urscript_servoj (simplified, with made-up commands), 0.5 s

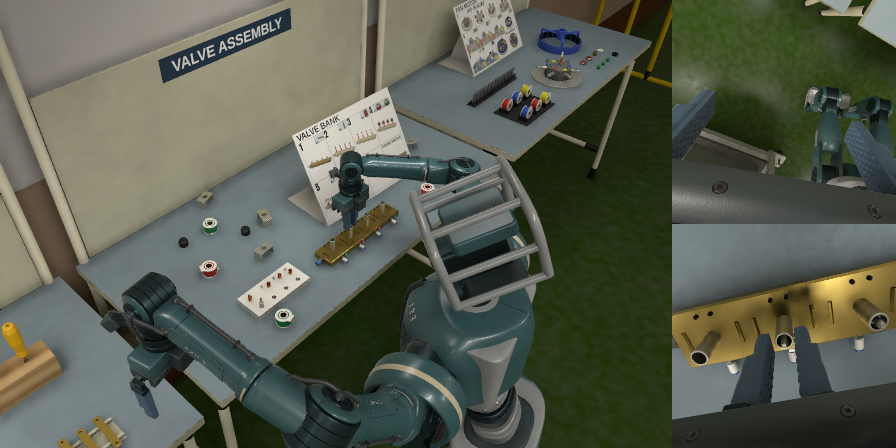R joints 84 62 -81 91 87 -94 42, 483 -369 893, 0 1 -100, -23 -97 0, 19. L joints -9 136 19 79 134 -102 6, 395 427 1188, 0 0 -100, 0 -100 0, 110. Torso joints 322. Base. Camera -115 796 2039, 36 -66 -66, -88 -48 0
right: servoj([1.4591, 1.0892, -1.4075, 1.5901, 1.5270, -1.6367, 0.7286])
right: rq_move(212)
left: servoj([-0.1596, 2.3685, 0.3376, 1.3721, 2.3371, -1.7885, 0.0976])
left: rq_move(0)
set_torso([0.322])
set_base([0.000, 0.000, 0.0000])

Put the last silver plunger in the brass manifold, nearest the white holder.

right: servoj([1.4849, 1.0572, -1.3904, 1.5919, 1.5372, -1.6775, 0.7625])
left: servoj([-0.1609, 2.3683, 0.3377, 1.3708, 2.3370, -1.7883, 0.0966])
set_base([0.000, 0.000, -0.0001])
